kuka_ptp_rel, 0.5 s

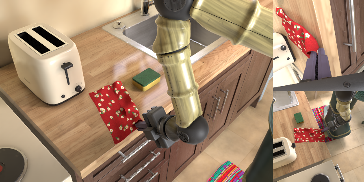R joints 66 68 13 134 32 -77 91, 239 -414 936, 0 -79 -61, 1 61 -79, 2. Torso joints 846. Camera 649 -20 1585, -53 -53 -66, -71 70 1

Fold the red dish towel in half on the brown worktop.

PTP_REL {A1 -2.54, A2 5.60, A3 -1.00, A4 -1.56, A5 0.80, A6 -9.30, A7 3.23}
GRIP(0.0)
